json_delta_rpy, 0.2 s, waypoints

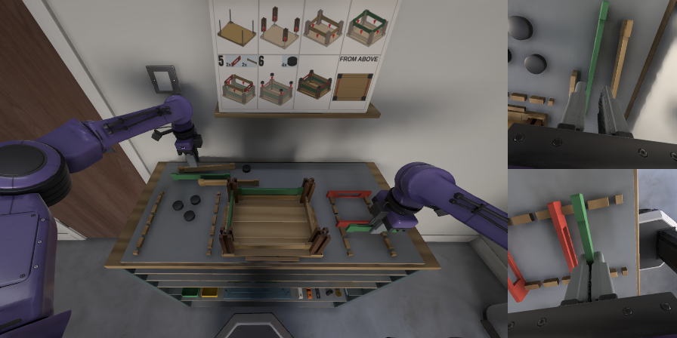R 372 -359 83, 1 0 -100, -100 2 -1, 7. L 629 215 111, 0 0 -100, 100 -2 0, 20. Base. Camera 130 -1 591, 69 -1 -72, -1 -100 0

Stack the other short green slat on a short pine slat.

{"right": {"position": {"x": 4.7, "y": 10.8, "z": 41.3}, "rotation": {"roll": -0.1, "pitch": 0.5, "yaw": -8.4}, "grip": 0.00}, "left": {"position": {"x": -0.1, "y": 1.0, "z": -0.6}, "rotation": {"roll": 0.5, "pitch": 0.3, "yaw": 0.8}}}
